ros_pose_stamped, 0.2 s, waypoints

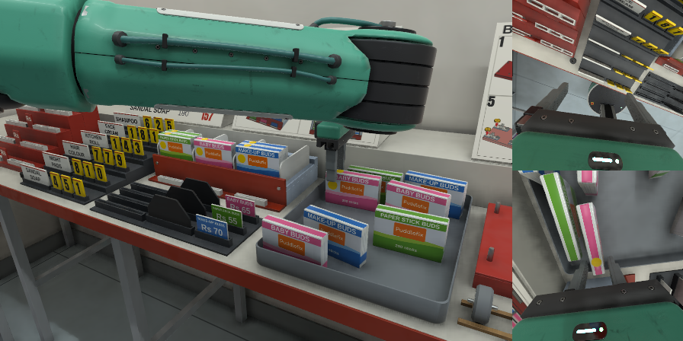R 596 -523 897, 1 0 -100, -98 21 -1, 38. L 557 248 1102, 0 0 -100, 0 -100 0, 110. Base. Camera -194 -627 1226, 87 32 -38, 33 -94 -5
right_pose: {position: {x: 0.5956, y: -0.5231, z: 0.8970}, orientation: {x: -0.630, y: 0.776, z: -0.003, w: 0.006}}
right_gripper: {position: 0.0380}
left_pose: {position: {x: 0.5572, y: 0.2483, z: 1.1019}, orientation: {x: -1.000, y: 0.000, z: 0.001, w: 0.000}}
left_gripper: {position: 0.1100}
base: {forward: 0.0000, left: 0.0000, turn_left: 0.000}

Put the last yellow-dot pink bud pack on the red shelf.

right_pose: {position: {x: 0.5957, y: -0.5231, z: 0.8977}, orientation: {x: -0.630, y: 0.776, z: -0.003, w: 0.006}}
right_gripper: {position: 0.0150}
left_pose: {position: {x: 0.5571, y: 0.2484, z: 1.1019}, orientation: {x: -1.000, y: 0.000, z: 0.000, w: 0.000}}
